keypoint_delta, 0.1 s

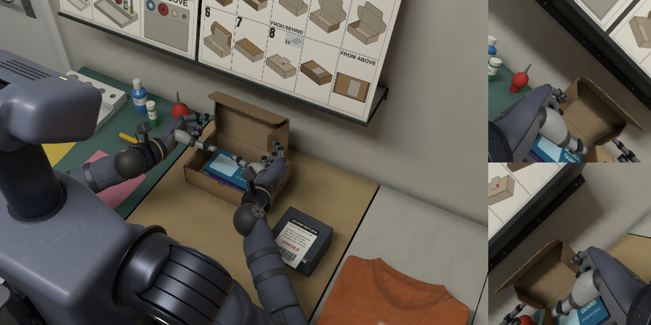R 14 974 871, -38 21 90, 92 0 39, 66, tips 15 -12 123, 15 95 126, 6 43 74, -10 40 66, -21 39 59. L -102 975 938, 97 21 10, 10 0 -99, 67, tips 15 12 123, 15 -97 126, 7 -43 75, -10 -40 66, -21 -39 60. Base. Camera 1135, -2 76 65, 100 2 0

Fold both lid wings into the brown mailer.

R506499504492500490479500496t500500500i501496501r500500500l500500500 L500499508496500487508500479t500499500i501504501m500500499r500500500l500500500 B500500500
